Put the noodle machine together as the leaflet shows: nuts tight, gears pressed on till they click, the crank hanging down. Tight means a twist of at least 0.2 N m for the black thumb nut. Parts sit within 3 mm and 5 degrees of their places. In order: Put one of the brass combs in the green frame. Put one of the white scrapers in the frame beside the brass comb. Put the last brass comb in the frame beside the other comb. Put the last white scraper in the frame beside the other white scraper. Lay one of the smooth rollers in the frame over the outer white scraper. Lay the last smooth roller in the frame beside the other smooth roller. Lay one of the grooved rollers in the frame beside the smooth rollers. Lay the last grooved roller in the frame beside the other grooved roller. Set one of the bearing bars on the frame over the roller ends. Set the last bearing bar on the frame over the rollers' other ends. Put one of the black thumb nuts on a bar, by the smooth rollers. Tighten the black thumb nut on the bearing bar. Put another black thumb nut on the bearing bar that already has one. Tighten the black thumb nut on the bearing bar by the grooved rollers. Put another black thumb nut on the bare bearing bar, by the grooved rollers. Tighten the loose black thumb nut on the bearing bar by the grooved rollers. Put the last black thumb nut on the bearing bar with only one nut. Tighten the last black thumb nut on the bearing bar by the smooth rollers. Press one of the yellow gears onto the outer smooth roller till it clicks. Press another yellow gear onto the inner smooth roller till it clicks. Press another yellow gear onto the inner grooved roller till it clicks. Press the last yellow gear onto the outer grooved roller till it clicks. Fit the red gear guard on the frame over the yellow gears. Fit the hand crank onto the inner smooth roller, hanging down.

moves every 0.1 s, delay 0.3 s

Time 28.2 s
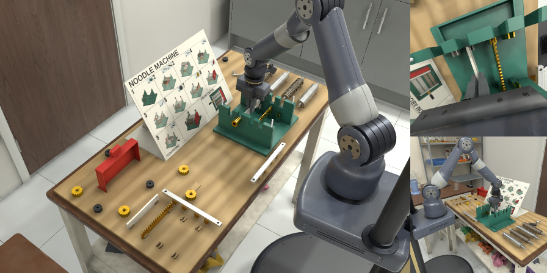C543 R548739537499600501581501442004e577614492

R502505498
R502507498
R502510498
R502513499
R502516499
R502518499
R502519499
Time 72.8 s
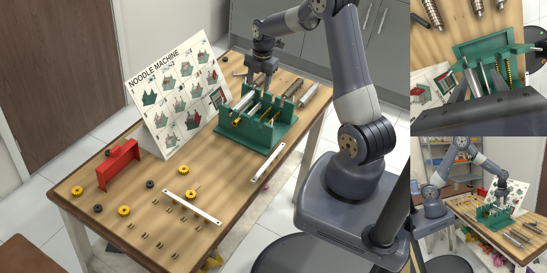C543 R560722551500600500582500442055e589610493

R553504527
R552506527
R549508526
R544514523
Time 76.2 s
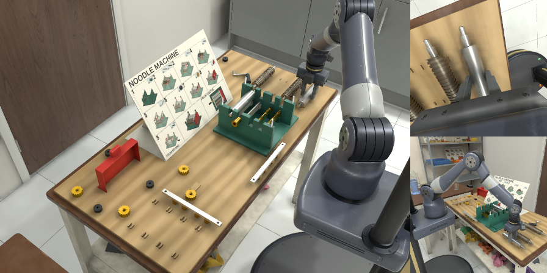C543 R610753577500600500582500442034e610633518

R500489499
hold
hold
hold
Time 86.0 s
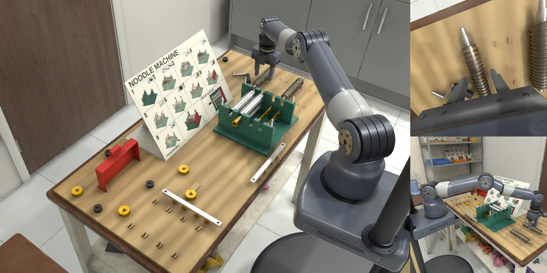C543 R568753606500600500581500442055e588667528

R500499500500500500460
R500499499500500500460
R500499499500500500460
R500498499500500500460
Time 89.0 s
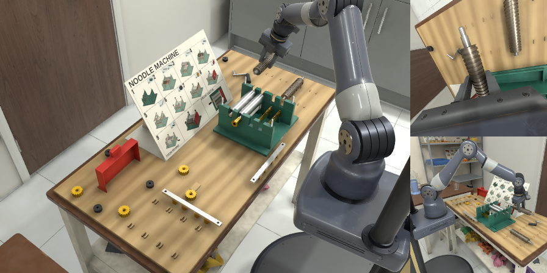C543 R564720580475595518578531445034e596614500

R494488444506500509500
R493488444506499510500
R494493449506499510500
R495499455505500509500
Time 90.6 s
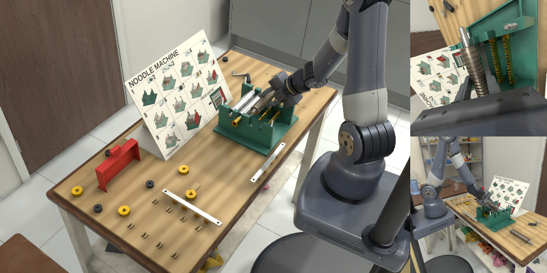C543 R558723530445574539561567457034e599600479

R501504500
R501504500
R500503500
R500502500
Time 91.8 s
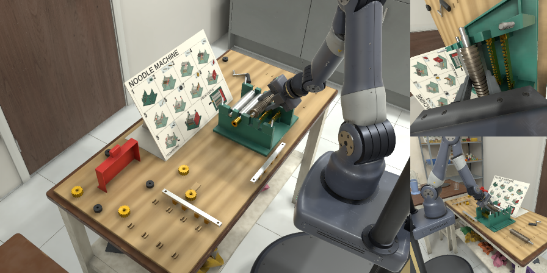C543 R558726530445574538561567457034e597602484

R501512500
R500512499
R500511499
R501508499
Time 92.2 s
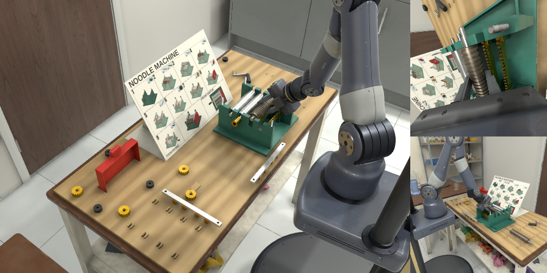C543 R558731530445574538561567457034e596606489

R501505500
hold
R501499499
hold
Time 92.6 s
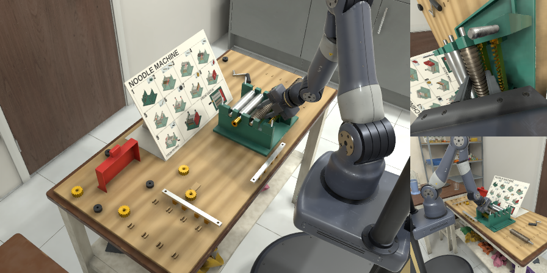C543 R558736530445574538561567457034e594609494

hold
R500500499500500500514
R500500499500500500506
hold
hold
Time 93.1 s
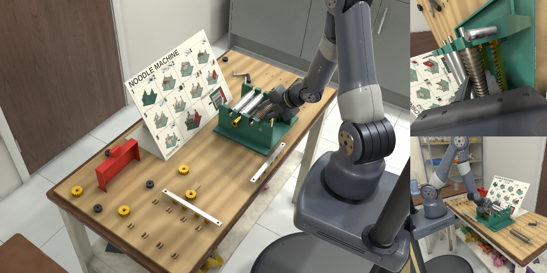C543 R558736530445574539560567457038e594609494

R501499499
R505493496
R509486492
R513479491
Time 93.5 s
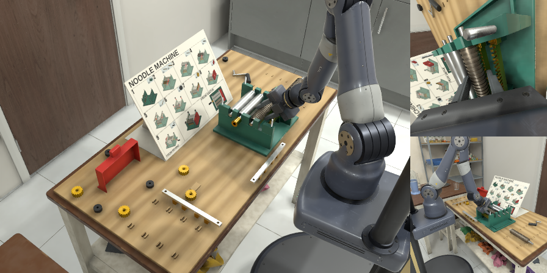C543 R558736530445574539560567457040e594609494

R514475492499500499500
R509474495498500498500
R503475500498500497515
R503479508497500496500
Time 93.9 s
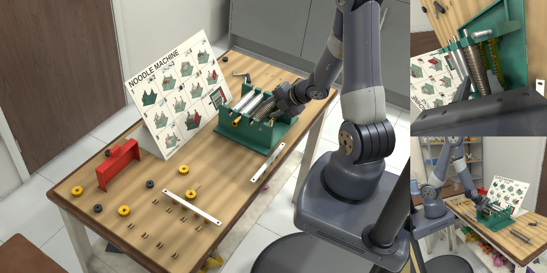C543 R563727526445574538561567457040e600602484

R507485515496500494500
R512492524495500493500
R516498531494500492500
R521504538493500490500
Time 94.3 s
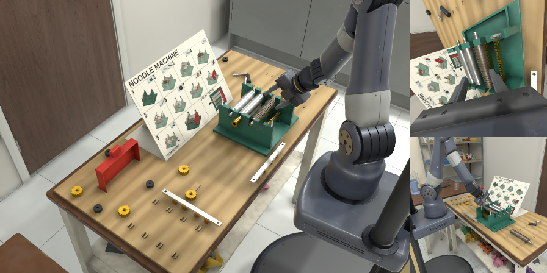C543 R565719529450579535565561454055e603596472

R526508544492500488500
R528509548492500488500
R528510549492501488500
R528510550492501488500
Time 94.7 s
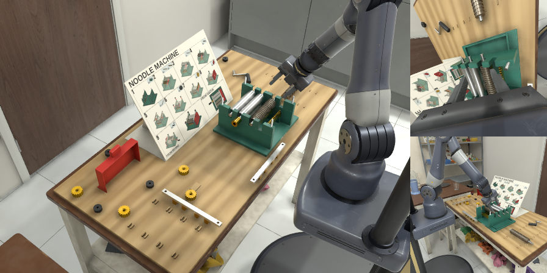C543 R574719546462589526573546449055e604600480

R526509549492500488500
R525510547493500487500
R523513544493500488500
R520519538493500489500
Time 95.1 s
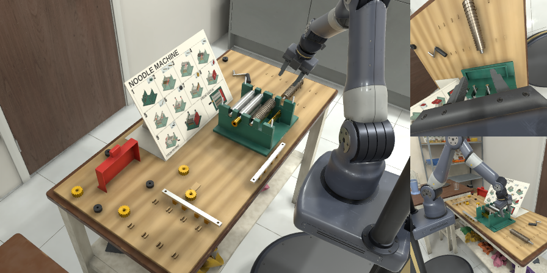C543 R586724567478597514579526444055e605610497

R515523529494500491500
R509524518496500493500
R504523509498500495500
R502518503499500497500
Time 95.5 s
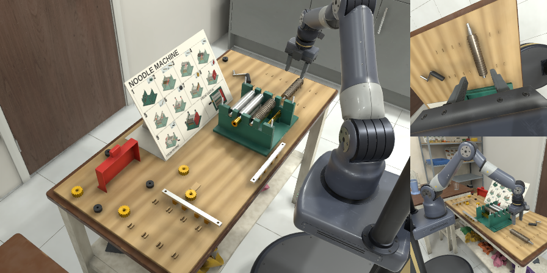C543 R595732584494600503581506442055e604625513

R501511500500500498500
R500504499
hold
hold
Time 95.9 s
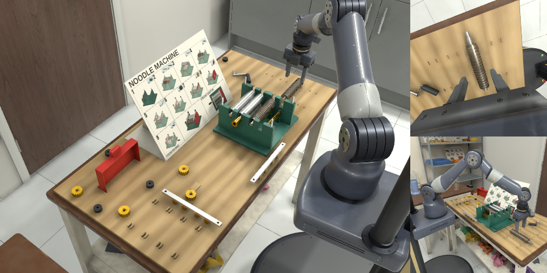C543 R596740587500600500581500442055e603632517

hold
R500508500
R500517500
R500524499
R500524499
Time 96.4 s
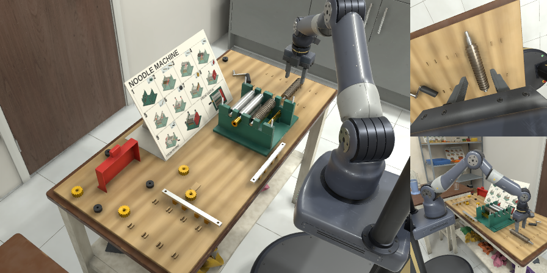C543 R596741587500600501581500442055e603633518

R500521499
R500515500
R500507500
hold
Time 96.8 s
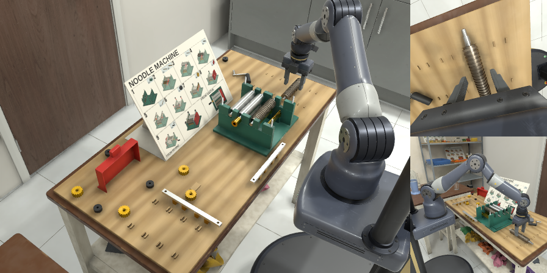C543 R596751587500600500581500442055e603639521

R500499499
R500499499500500500460
R500499499500500500460
R500499499500500500460
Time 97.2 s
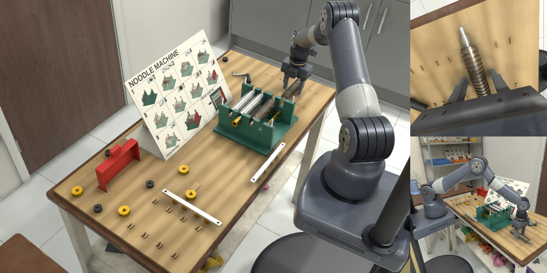C543 R596754587500600500581500442055e603641522

R500499499500500500460
hold
hold
R500498499
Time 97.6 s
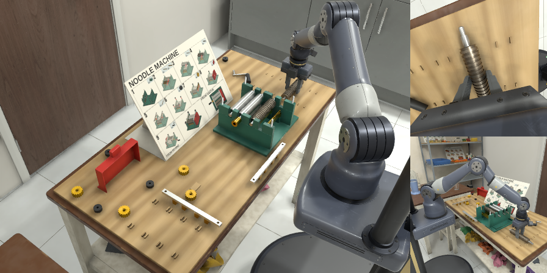C543 R596754587500600500581500442034e603641522

R500493500
R500487500
R500484500
R500484499
R500489499
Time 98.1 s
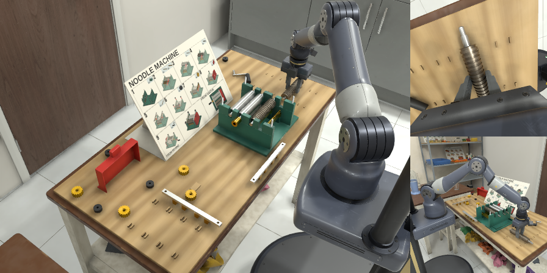C543 R596752587500600500581500442034e603639521

hold
R500498499
hold
R500496499
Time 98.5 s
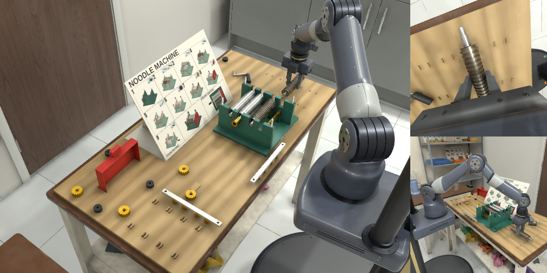C543 R596748587500600500581500442034e603637520

R500487500501500502500
R499476500502500503500
R498464496504500505500
R495457490505500507500
R489453478507500510500
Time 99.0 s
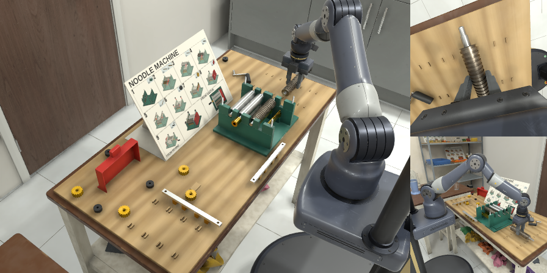C543 R596745587498600501581502442034e604634519

R483458465508500511500
R478468454508500512500
R476478448507499512500
R475483445507499512500
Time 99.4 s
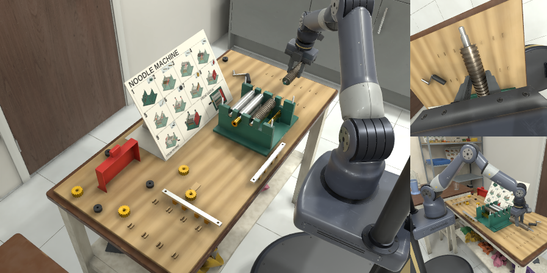C543 R592728581486599510580517443034e606616504

R475484445508500511500
R475485445508500511500
R475486446507500511500
R476488448507499512500
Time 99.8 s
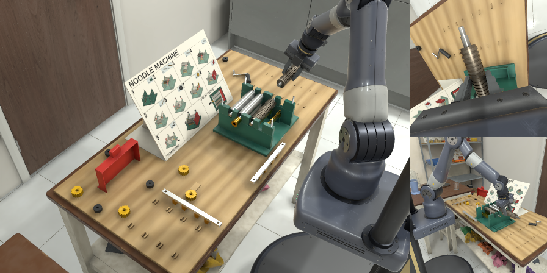C543 R581719559469593522576538447034e606602485

R477492451507499511500
R482499461506500509500
R488506472504500507500
R493511483503499506500
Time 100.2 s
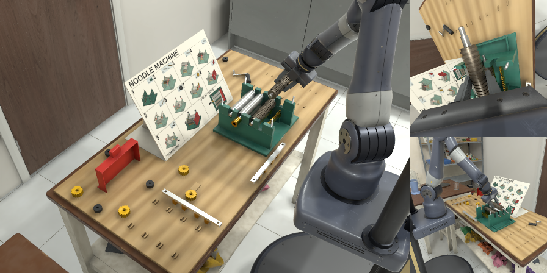C543 R570713536455583532568556452034e606595468

R496513490502499504500
R498513496501500503500
R500511499501500502500
R501509499501500501500
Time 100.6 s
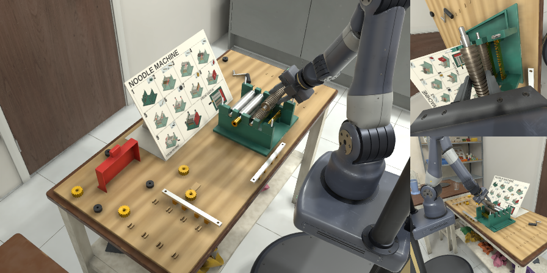C543 R565717525447576537562565456034e604596470

R501506499
R500502500501500501500
R500499500
hold
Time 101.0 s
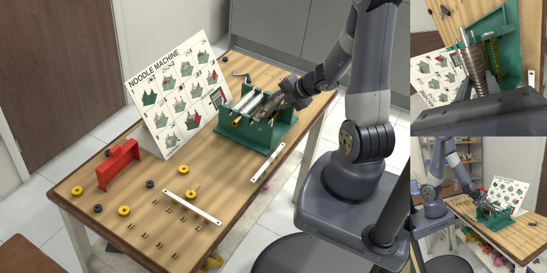C543 R565722524446575538561567457034e603598476

hold
R501502500
R501505500
R501505501
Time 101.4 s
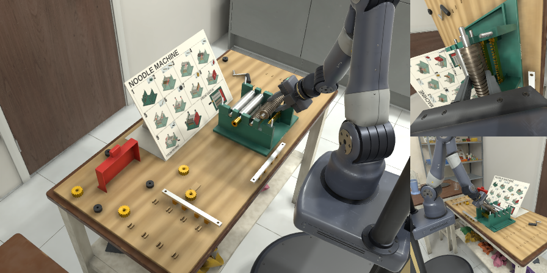C543 R565722525445574539561567457034e603598477

R501503500
R501501499
R500500498
R499500497
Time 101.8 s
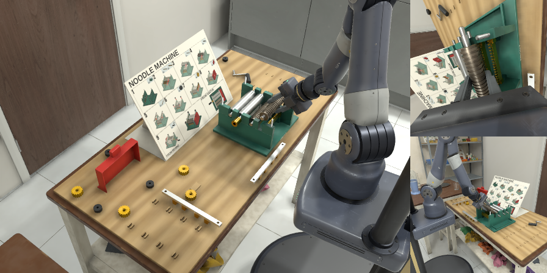C543 R565725525445574539561567457034e602600480

hold
R500501499
R501504501
R501507501
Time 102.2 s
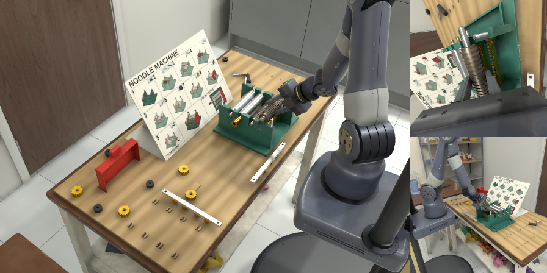C543 R565725524445574539561567457034e602600481

R501508500
R501510499
R501511500
R501512499
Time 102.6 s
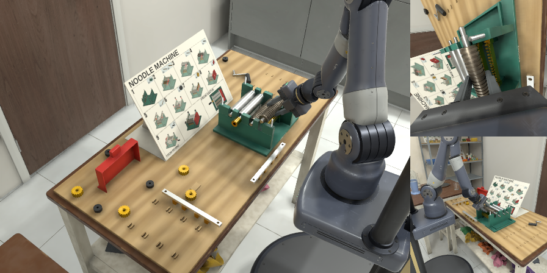C543 R565729525445574539561567457034e601602485

R501511499500499500500
R501508498
R501505499
hold
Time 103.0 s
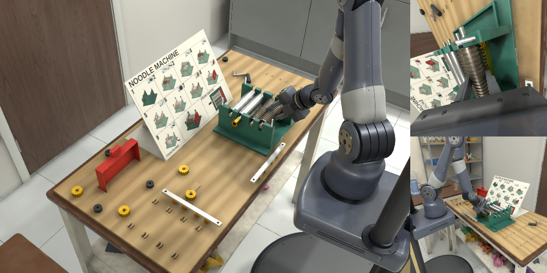C543 R565734525445574539560567457034e600607492

hold
hold
R500499499500500500515
R500500499500500500506
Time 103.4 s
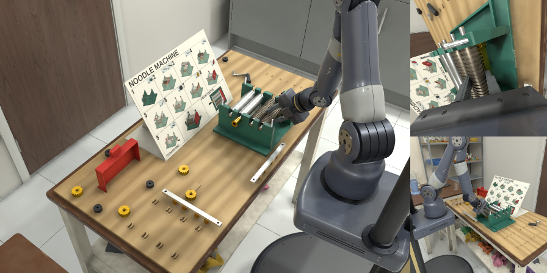C543 R565736525445574539560567457034e599608494

hold
R501500499
R503496497
R508489494
R511484490499499500500
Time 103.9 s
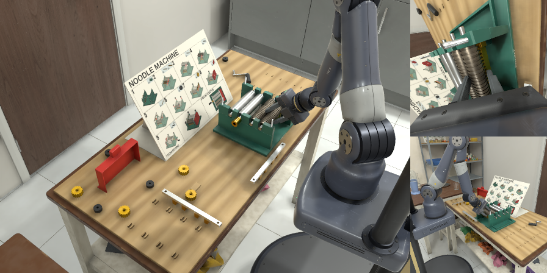C543 R565736525445574539560567457040e599608494

R510481486499500499500
R503479479498500498500
R493478470497500496500
R488478464497500494497
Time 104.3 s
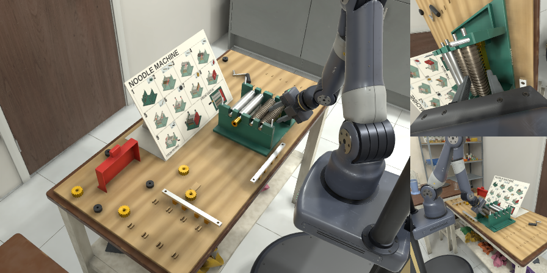C543 R569731521445574538561567457040e603602485

R486478460496500494507
R488480464495499495500
R490483472496499496500
R492487480497500497500
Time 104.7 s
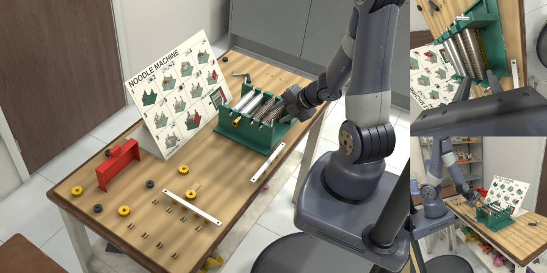C543 R565721508450579535565561454037e603593460

R493490483498500497500
R494491485498500498500
R495492486498500498500
R495492486498500498500
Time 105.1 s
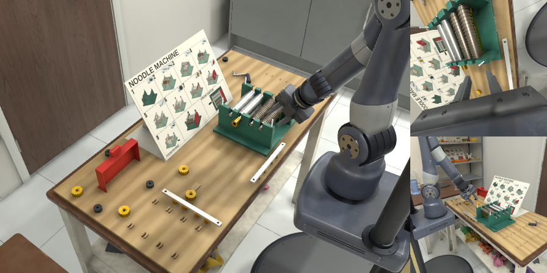C543 R561714496455584531569554452037e609591443

R494491486498501498500
R494491486498501498500
R495491486498500497500
R495491486498500497500
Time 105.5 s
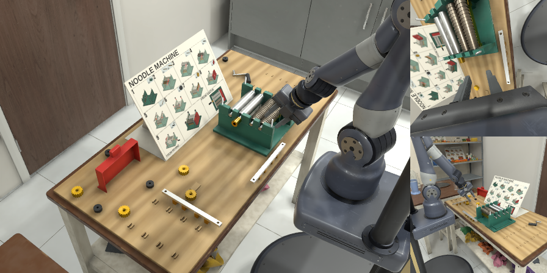C543 R559711490458586529571551451037e615591436

R495491488498500498500
R496494492
R498498496
hold
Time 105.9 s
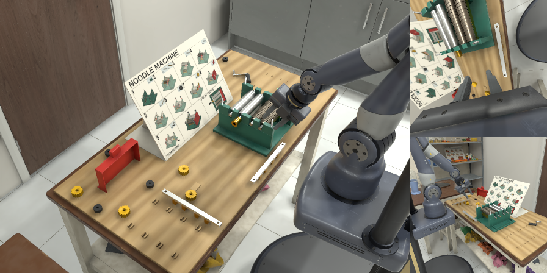C543 R556707484462588527572547449037e622592432

hold
hold
hold
hold
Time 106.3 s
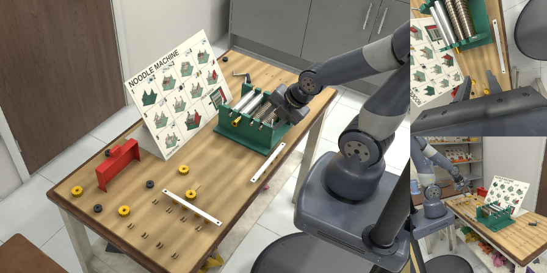C543 R555706482462589526573546449037e623592432

R500500502
hold
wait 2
B500497500
B501490500
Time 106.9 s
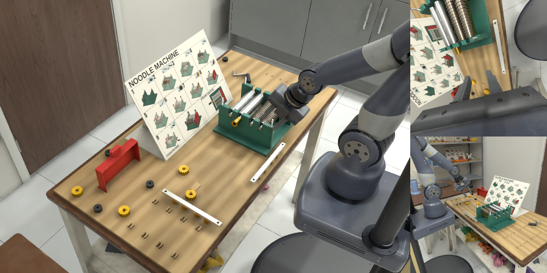C543 R555706483462589526572546449037e622592432

B502479500
B504467500
B505458500
B506450500
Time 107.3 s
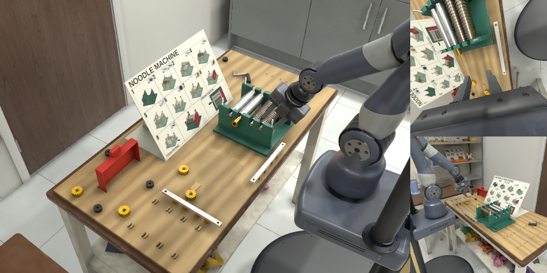C543 R557706486462589526573546449037e624592436

B506443501
B507438501
B507435500
B507433500
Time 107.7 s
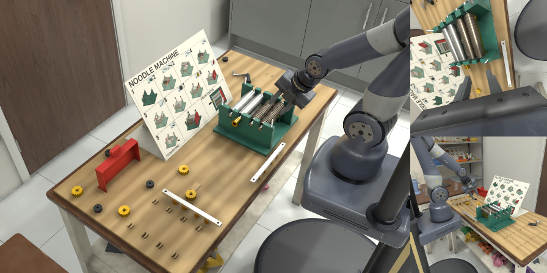C543 R565706506462589526573546449037e633592456

B507436501
B507440501
B506444500
B505452500
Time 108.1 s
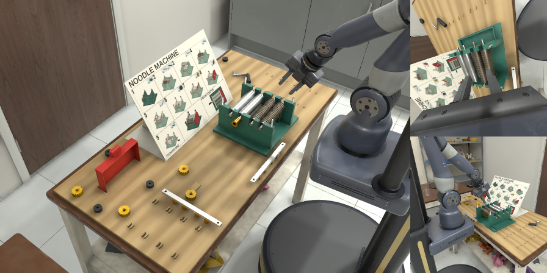C543 R577706533462589526573546449037e644592482

R500500499 B505460500
B504471500
B502482500
B500492501
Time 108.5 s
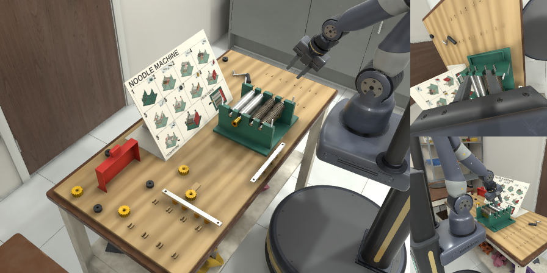C543 R585706553461589526573546449037e653592502

hold
hold
hold
hold
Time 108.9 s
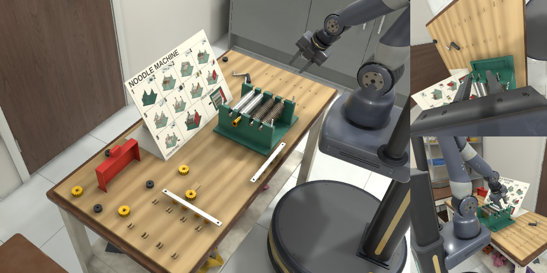C543 R587706557462589526573546449037e655592506

R498501495499500499500
R495502487
R492504478498500497500
R489506469497500496500
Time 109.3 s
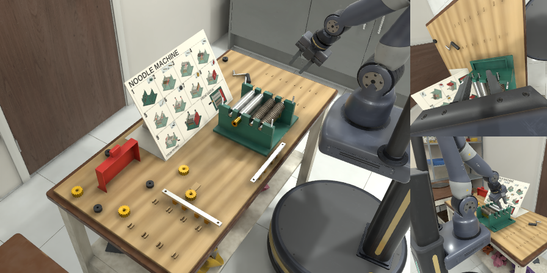C543 R587706556462589525573546449037e655592507

R484507457496500495500
R481507448495500494500
R479508444495500493500
R478510444495500493500
